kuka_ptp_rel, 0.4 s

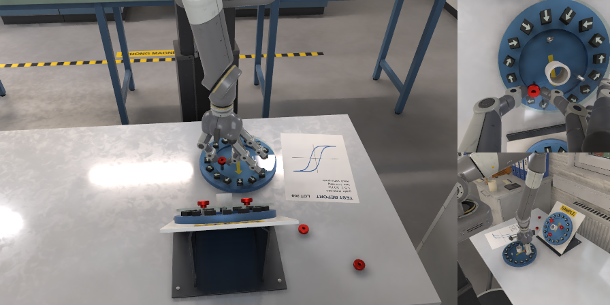R joints 18 67 10 129 36 -22 -102, 363 -30 798, 0 -1 -100, 42 91 0, 22, tips 0 -24 176, 30 121 160, 0 21 177, -30 117 163. Torso joints 959. Base. Camera 1176 -184 1600, -71 15 -69, 20 98 1

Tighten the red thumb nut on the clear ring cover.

PTP_REL {A1 8.00, A2 1.98, A3 6.60, A4 -0.33, A5 14.55, A6 -5.28, A7 20.35}
GRIP(6.6)
SET_thumb({thumb_x 0.0, thumb_y -2.7, thumb_z 0.7})
SET_index({index_x 0.0, index_y -9.1, index_z 6.3})
SET_middle({middle_x 0.0, middle_y 4.1, middle_z 1.6})
SET_ring({ring_x 0.0, ring_y -7.8, ring_z 6.0})
SET_torso({t1 1.3})
